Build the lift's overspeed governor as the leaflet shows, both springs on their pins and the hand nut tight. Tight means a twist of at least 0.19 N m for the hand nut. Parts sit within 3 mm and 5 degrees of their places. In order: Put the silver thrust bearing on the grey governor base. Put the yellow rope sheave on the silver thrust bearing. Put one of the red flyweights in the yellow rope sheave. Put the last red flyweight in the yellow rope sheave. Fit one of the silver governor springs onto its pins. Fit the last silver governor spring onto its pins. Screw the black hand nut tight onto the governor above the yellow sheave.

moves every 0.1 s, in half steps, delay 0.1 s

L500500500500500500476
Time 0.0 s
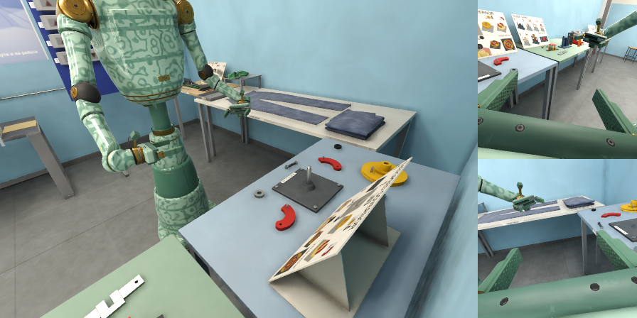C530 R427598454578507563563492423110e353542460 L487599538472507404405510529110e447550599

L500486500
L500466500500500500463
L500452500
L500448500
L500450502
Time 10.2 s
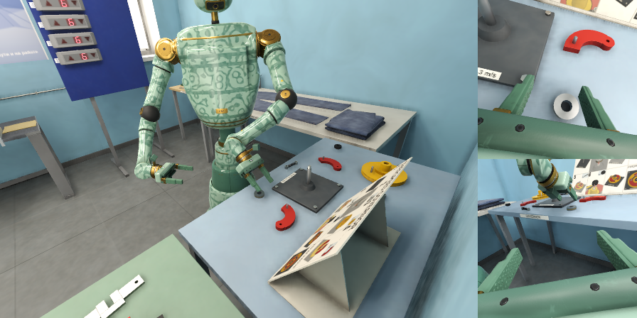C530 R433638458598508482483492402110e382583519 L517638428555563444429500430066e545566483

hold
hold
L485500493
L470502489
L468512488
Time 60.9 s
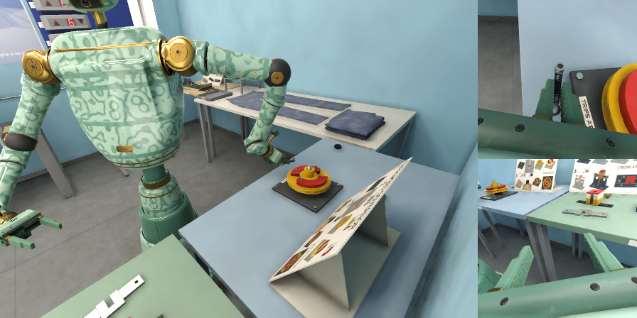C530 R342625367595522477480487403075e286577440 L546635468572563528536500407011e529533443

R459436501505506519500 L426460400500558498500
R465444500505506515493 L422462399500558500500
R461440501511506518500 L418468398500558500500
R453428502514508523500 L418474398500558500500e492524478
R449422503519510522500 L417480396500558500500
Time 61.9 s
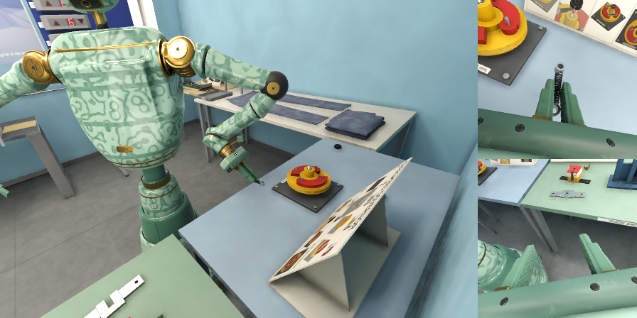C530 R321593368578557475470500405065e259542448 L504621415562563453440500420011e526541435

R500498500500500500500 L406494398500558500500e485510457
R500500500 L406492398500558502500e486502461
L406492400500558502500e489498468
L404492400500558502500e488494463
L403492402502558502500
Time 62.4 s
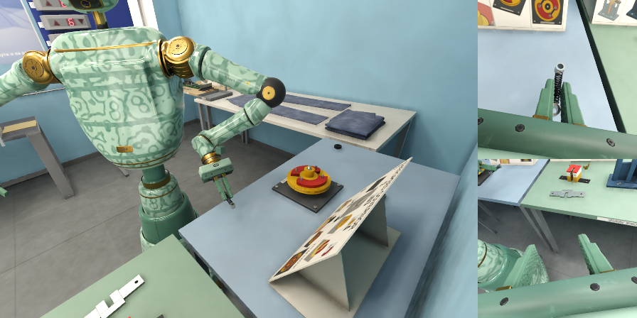C530 R321593368578557475470500405061e258541448 L480619388532563429409501459011e522544424

L405490404502558500500e488484461
L406488409500556500500
L413488418500552502500
L434490438500542502500
L455492456500530502500
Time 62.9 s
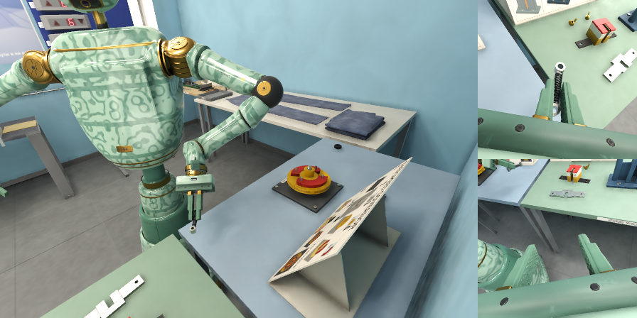C530 R321593368578557475470500405061e258541448 L459617366499563422400501502011e518541413

L477494478500516500500
hold
L498500502
hold
hold
B499503501
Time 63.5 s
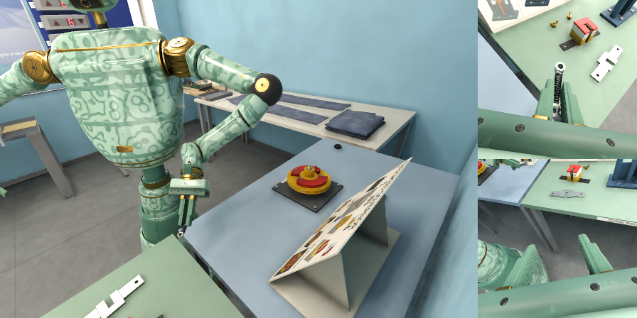C530 R321593368578557475470500405061e258541448 L453616360488563423401501516011e517538410

B496507503
B493512506
B490517509
B487522511
B484526513
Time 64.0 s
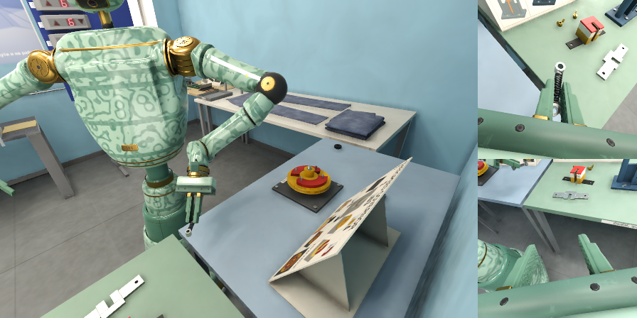C530 R327593369579557476471500404061e263541448 L459616364490563423401501514011e523538414

B481530515
B479534517
B478538518
B476540519
B475542520
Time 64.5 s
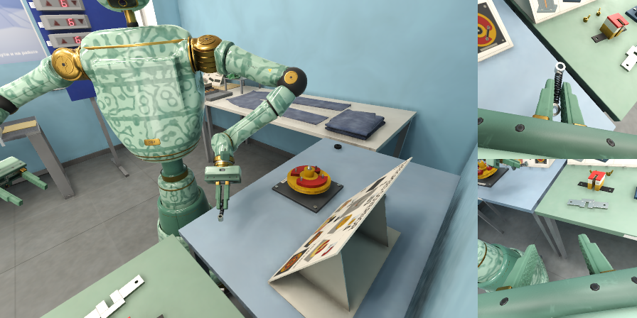C530 R349593375580557481477500403061e281541451 L481616377494563422400501508011e542538431

B474543521
B473544522
B473544522
B474543521
B475542521
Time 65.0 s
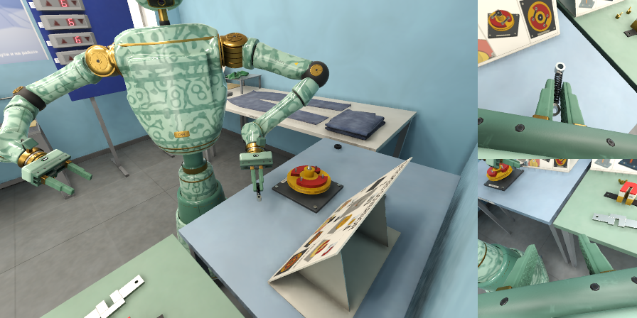C530 R379593385581557487484500401061e305541455 L511616397500563422400501501011e567538456

B476541520
B477538519
L500498500 B478535517
B481532516
B484528514
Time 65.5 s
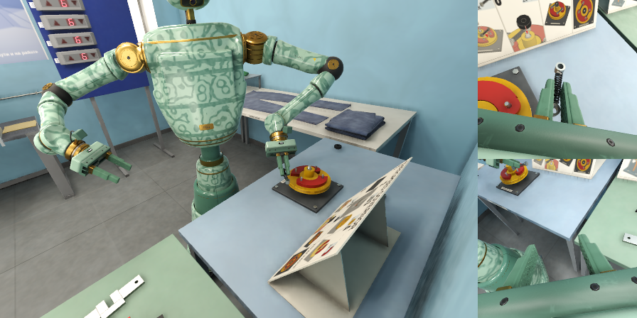C530 R403593395582557492491500400061e327541461 L534616416505563422400501494011e587538480

B486524511
B488519509
B492514507
B495509504
hold
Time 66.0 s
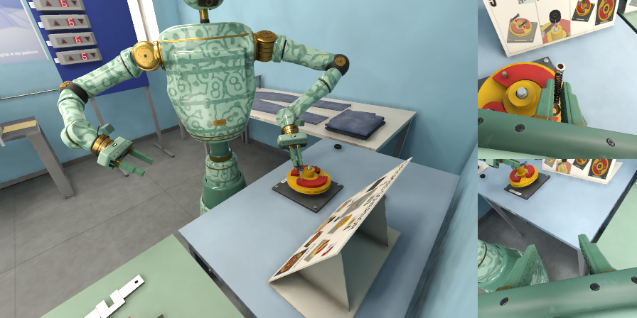C530 R420593403582557496495500400061e339541465 L550616430509563423401501490011e599538494

hold
hold
hold
hold
L501510504
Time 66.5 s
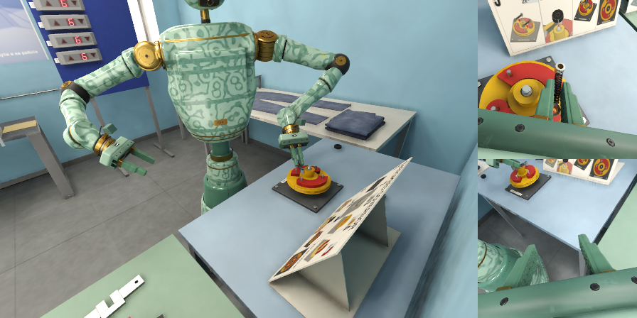C530 R421593403582557496496500400061e340541465 L550616431509563423401501489011e599538495

L499520506500502502500
L499522506
L501516504
L501510504
hold
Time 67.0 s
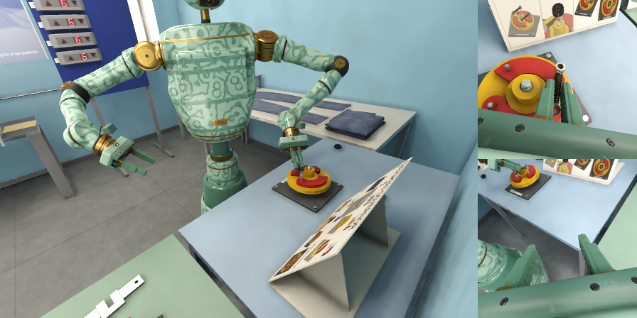C530 R421593403582557496496500400061e340541465 L550620431508563423400500490011e599540495

hold
hold
L500500500
L502504502498500500500
L502508502496502499500
L499508504496502499500
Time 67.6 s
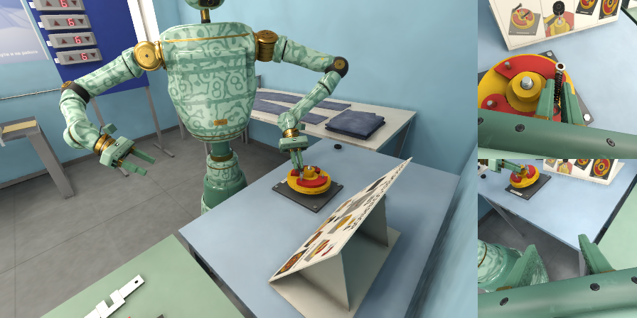C530 R421593403582557496496500400061e340541465 L551621432508562422400500490011e599541495

L499508504
L500510502
L500510500
L500510500
L500510500
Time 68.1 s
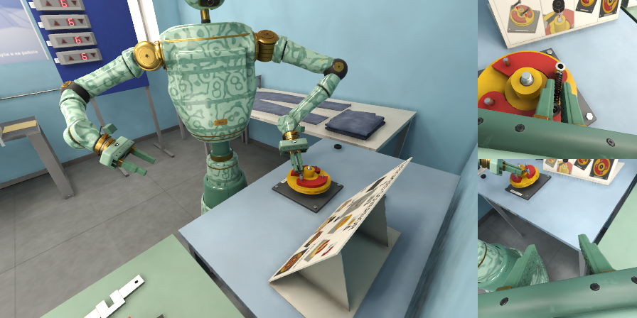C530 R421593403582557496496500400061e340541465 L551624432507561421400500491011e598543495

L500510500
L500510500
L500510500
L500508500
hold
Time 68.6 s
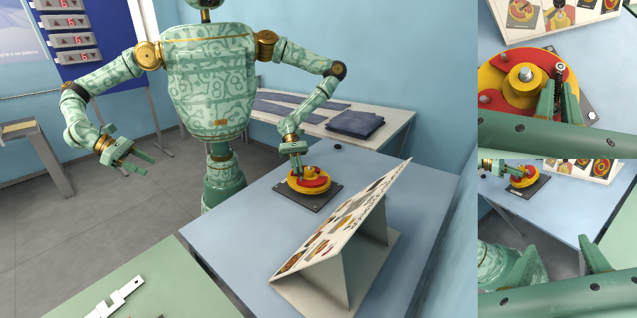C530 R421593403582557496496500400061e340541465 L551627432507561421400500491011e597544494

hold
L500502500500500500515
L500502500500500500508
L500500500
hold
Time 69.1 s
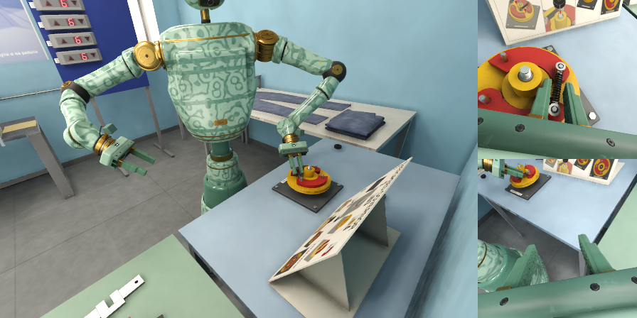C530 R421593403582557496496500400061e340541465 L551627432507561421400500491019e597545494

L500486502
L500464502
L504446503500498500503
L510442504500496500500
L536450494502490500521e519460522
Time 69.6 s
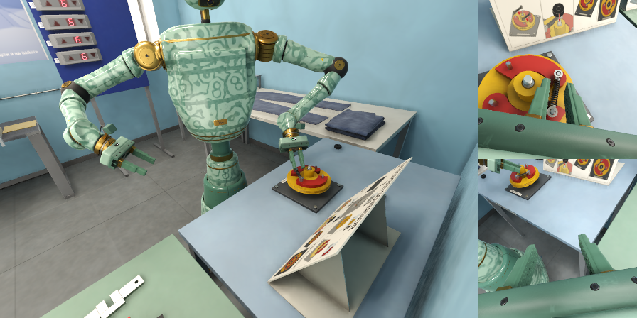C530 R421593403582557496496500400061e340541465 L551619433508561421400500490022e599541496

L574464474504478501500e517458519
L605478457504470501521e513462517
L618486451504466501500e510470512
L616488453504466501514e506476503
L605492459504468501500
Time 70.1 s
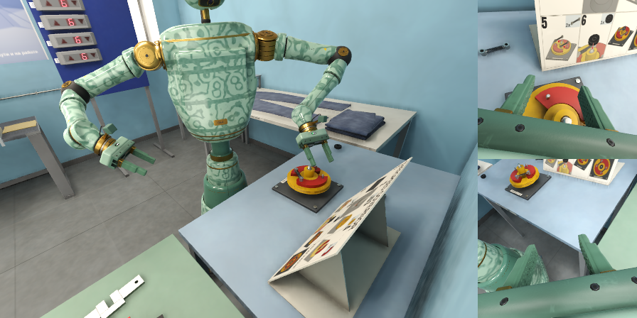C530 R421593403582557496496500400061e340541465 L571612426522563426404500471064e603532501

L591496465504472501509
L578500469504476503500
L578512469504474503510
L594526463504468501500
L604544461506464501503
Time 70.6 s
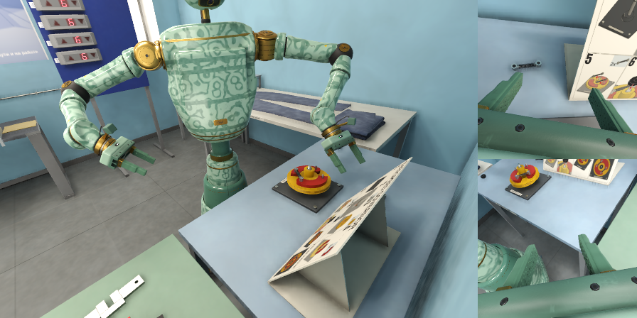C530 R421593403582557496496500400061e340541465 L597613415540567437416499446097e603529499

L602562463504462503500
L591574467504464503500e462540428
L582580472504466503500e450548424
L561570478502474502500
L532558489502486500500
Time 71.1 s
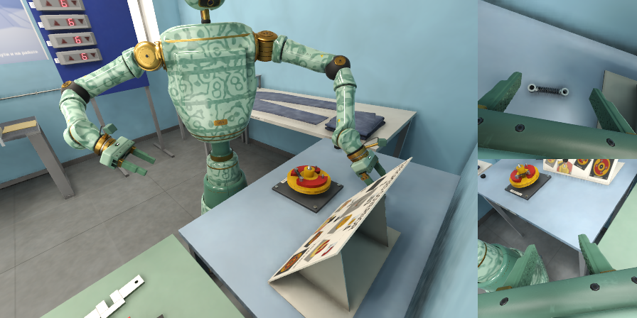C530 R421593403582557496496500400061e340542465 L622631406555570455437500422100e594538482

L511540498502494500500
L502520502
hold
hold
hold
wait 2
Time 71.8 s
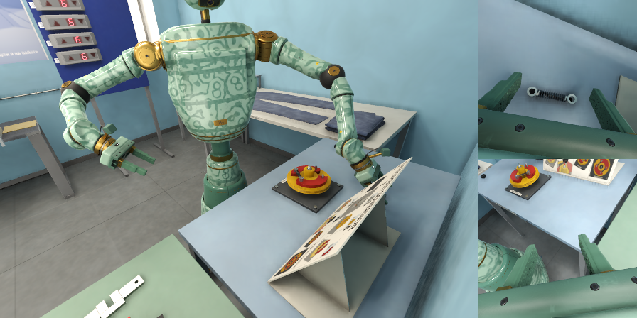C530 R421593403582557496496500400061e340541465 L625638406557571458441500419100e588545477

L500500502
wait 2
L500500500
hold
L500502502
L501516504
L501530504
L500532502
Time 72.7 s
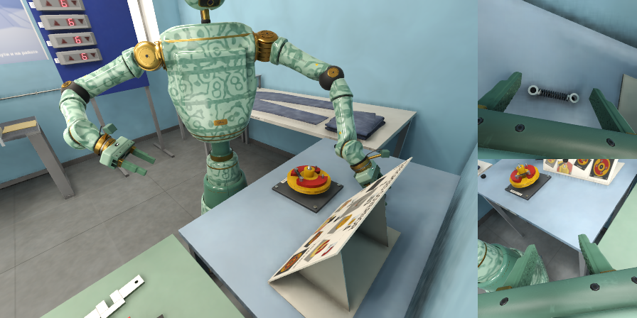C530 R421593403582557496496500400061e340541465 L625640406557571458441500419100e588547476

L500526502
L500512502498498500500
L500504502
hold
L500500500500500500460
